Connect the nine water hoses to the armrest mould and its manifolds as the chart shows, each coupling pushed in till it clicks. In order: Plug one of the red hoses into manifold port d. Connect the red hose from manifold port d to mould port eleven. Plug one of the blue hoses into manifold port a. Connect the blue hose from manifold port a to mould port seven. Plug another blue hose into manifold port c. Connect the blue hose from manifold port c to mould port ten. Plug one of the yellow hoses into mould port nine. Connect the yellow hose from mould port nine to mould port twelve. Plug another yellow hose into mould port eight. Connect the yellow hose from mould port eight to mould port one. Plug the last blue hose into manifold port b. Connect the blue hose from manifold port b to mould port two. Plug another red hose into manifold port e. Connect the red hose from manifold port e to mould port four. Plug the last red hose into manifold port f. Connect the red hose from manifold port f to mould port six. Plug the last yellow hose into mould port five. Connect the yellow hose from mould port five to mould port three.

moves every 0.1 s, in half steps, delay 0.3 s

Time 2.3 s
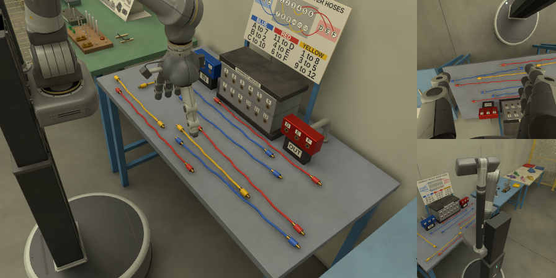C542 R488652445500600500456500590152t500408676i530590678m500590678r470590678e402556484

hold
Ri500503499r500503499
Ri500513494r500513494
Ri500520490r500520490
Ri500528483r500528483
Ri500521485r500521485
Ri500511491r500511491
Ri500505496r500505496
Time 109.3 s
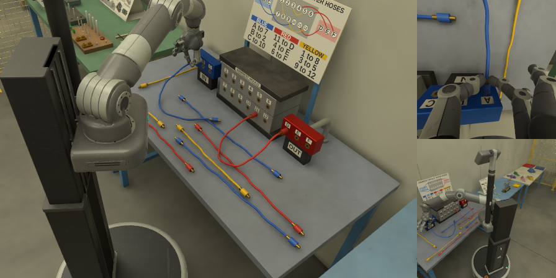C542 R489728638497599514439487578004t500486675i530596676m500513675r470594676e470624538

R496496495t500503497i500516491m500491496r500516491
R494494494t500490501i500523487m500508502r500524485
R490486493t500487501i500522485m500512502r500520486
R488474490t500486502i500515488m500514503r500514490
R486454474498506499500t500493501i500505495m500508502r500508494
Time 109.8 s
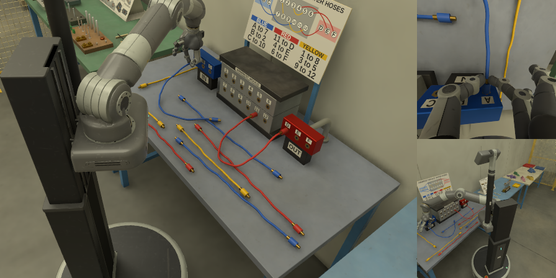C542 R489728638497599515439487578006t500485675i530605671m500513676r470604671e470623538

R488442452498512499500i500503497m500502500r500505496
R505452427499518497500m500499500
R526472409497522498500i500503497
R539488404495524497500i500504497
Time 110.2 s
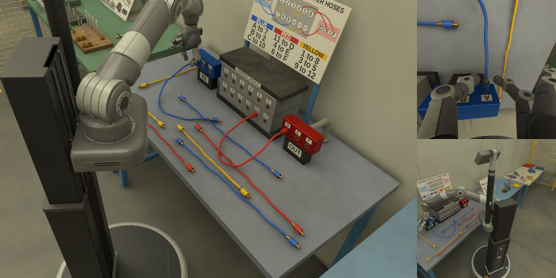C542 R487720634498599514441487580030t500473676i530618662m500526678r470624658e469611533

R541494405493524496500
R537498403493526496500t500501500
R536498404494528498500i500505496
R538500405494528498500i500505496
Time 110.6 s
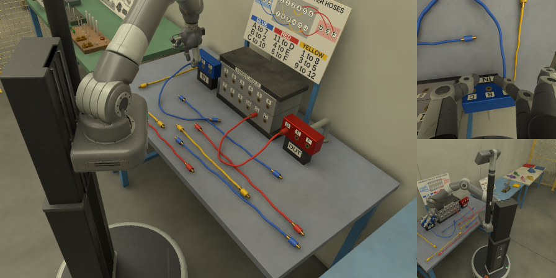C542 R492715615503599513455490589029t500473676i530617663m500525678r470625657e470593522

R541502405493528496500
R537510407492528497500
R537522410492526497500i500502498
R536542416492524497500
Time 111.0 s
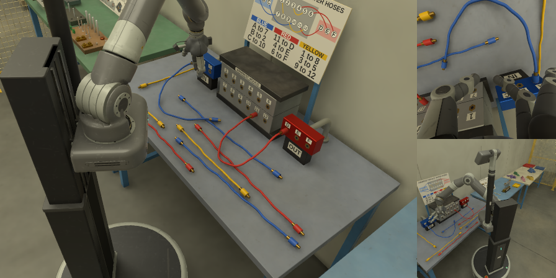C542 R501715593507599509475493596028t500473676i530623658m500525678r470625657e469584514

R532558425494524498500
R526572434494522498500
R523576443497518498500i500503497
R515572462498512499500
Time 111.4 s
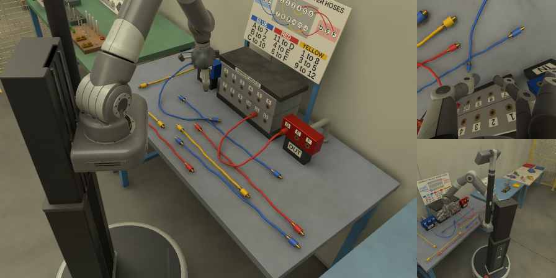C542 R509721574510599502494498600028t500473676i530623659m500525678r470625657e471582511

R509562479498506499500e508534529
R504544491
R499526497
R500512500
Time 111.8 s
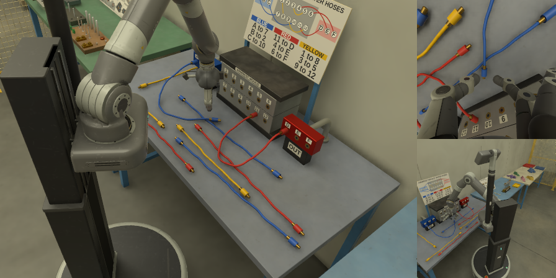C542 R513737563511599499506501600028t500473676i530622659m500525678r470625657e475590517

hold
hold
hold
hold
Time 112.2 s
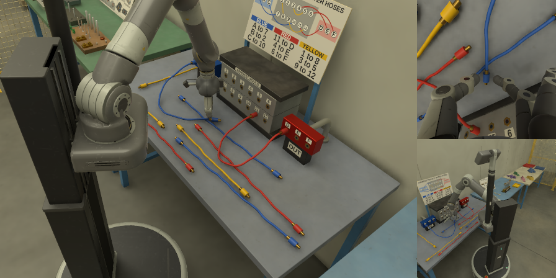C542 R513743563511599498507501600028t500473676i530622659m500525678r470625657e475592519

R506502499
R511508498
R518514498
R523518498
R522520500
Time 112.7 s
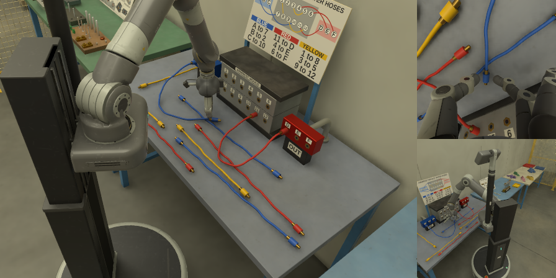C542 R514743563511599498507501600028t500473676i530622659m500525678r470625657e476593519

R516524501
R508524503500498500500
R502518508500494500500
R500510514500492500500
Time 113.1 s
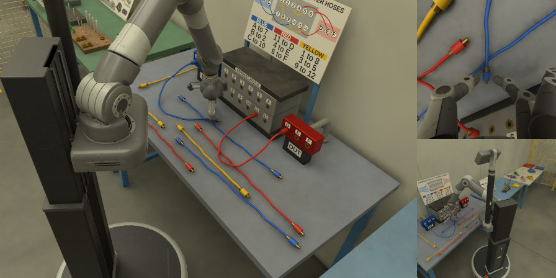C542 R518748562511599498507501600028t500473676i530622659m500525678r470625657e479597520

R501502520501490498500
R503500521501490498500
R500500522500490500500
R500500522500488500500
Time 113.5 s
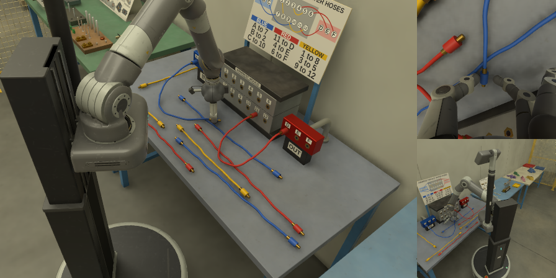C542 R519751565511599498502501600028t500473676i530622659m500525678r470625657e480600521

R500500522500488500500
R500500522500490500500
R503498521500490500500
R501498520500490500500
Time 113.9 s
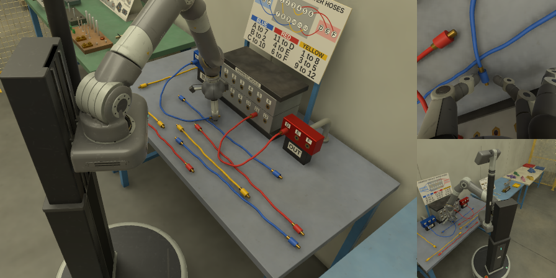C542 R519751570511599499493502600028t500473676i530622659m500525678r470625657e481602522

R497500515500490500500
R489498502500490500500
R482496488500490500500
R477494480502490501500
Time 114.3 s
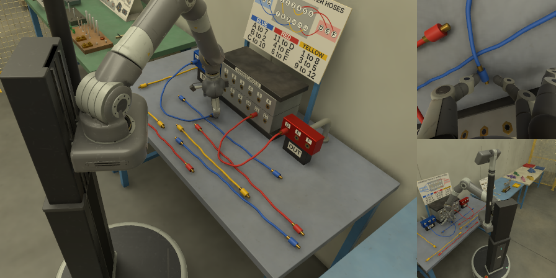C542 R520751574511599500485502599028t500473676i530622659m500525678r470624657e481603523

R479498481502492501500
R488506490500496500500
R495514497
R500514500
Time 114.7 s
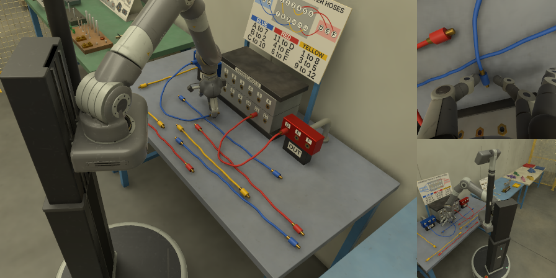C542 R516750572511599501478501597028t500473676i530622659m500525678r470624657e480600521

R501508498
hold
hold
R499498497500494500500
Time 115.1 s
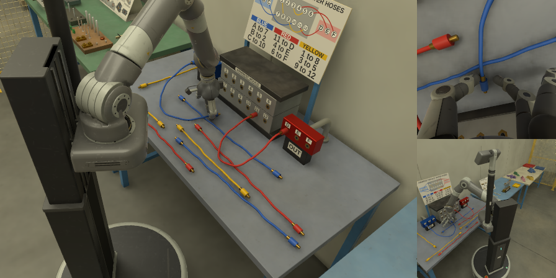C542 R515752571511599501477501597028t500473676i530622659m500524678r470625657e480601522

R498496492500490500500t500499500
R499498490500484500500
R498502492500480500500
R499504494500484500500
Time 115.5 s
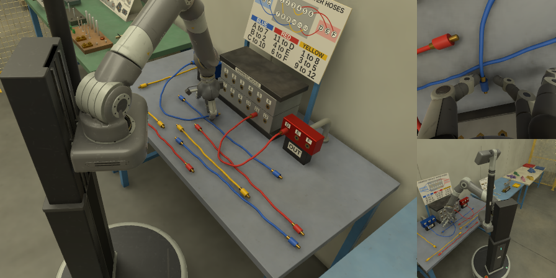C542 R514752571511599502474501596028t500474676i530622659m500525678r470625657e481600522

R501504496500490500500
hold
R499502497
Rt500501500
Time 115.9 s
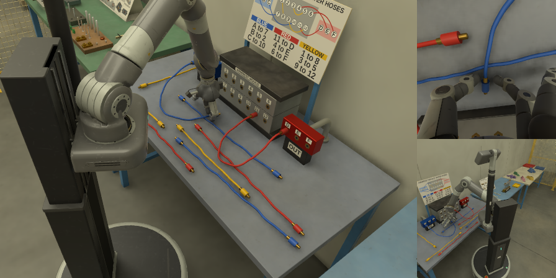C542 R514752569511599503462501593029t500473676i530622659m500525678r470625657e483600520

hold
Rt500505500i500502498m500496500
R499504497498500499500t500505500m500495500
R500504500497500498500t500505500m500495500
R500504500494500498500t500505500m500495500
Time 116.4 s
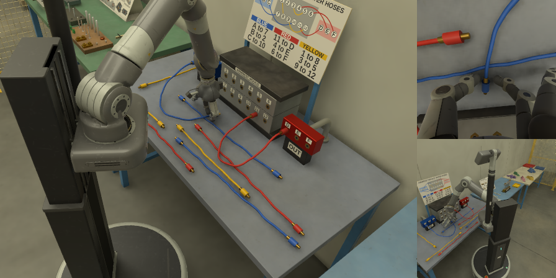C542 R514752569511599503461501592027t500474676i530622659m500524678r470625657e483600520

R500504500492500497500t500505500m500495500
R501506498492500497500t500505500
R499506497492500497500t500505500m500496501
Rt500505500m500497501
